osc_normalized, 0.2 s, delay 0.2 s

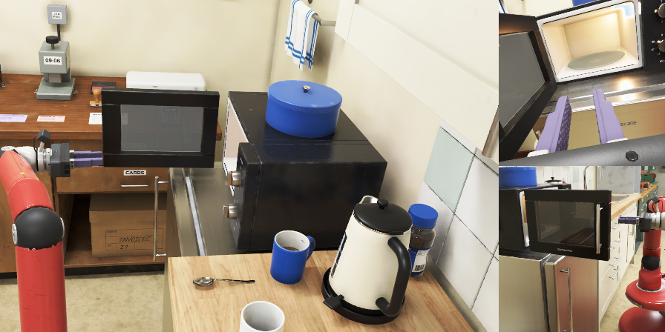R 456 251 982, 76 -64 -1, -64 -76 0, 26. Camera -430 -747 1698, 76 44 -47, 55 -83 10

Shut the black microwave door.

[0.160, 0.290, -0.034, 0.000, 0.004, 0.066, 0.53]
